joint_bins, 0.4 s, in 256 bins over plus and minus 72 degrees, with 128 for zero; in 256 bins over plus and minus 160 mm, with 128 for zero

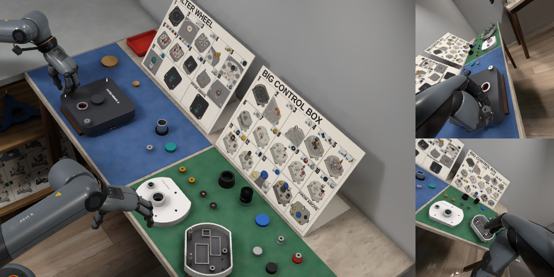R joints 76 120 -63 120 -78 60 -156, 465 -317 1073, 0 0 -100, 100 0 0, 96, tips 17 -13 122, 29 106 123, 6 107 125, -18 107 121. L joints -22 82 28 130 102 -64 -20, 440 329 943, 0 0 -100, -66 75 0, 13, tips 17 -31 123, 25 -60 125, 6 -61 124, -13 -41 61. Torso joints 579. Base. Camera 291 -1117 2180, 30 64 -71, 93 -35 8

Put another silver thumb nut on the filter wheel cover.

128 128 128 128 128 128 128 255 128 128 128 128 128 128 128 128 128 128 128 128 128 128 128 129 127 128 129 0 128 128 128 128 128 128 128 128 128 128 128 128 128 128 128 128
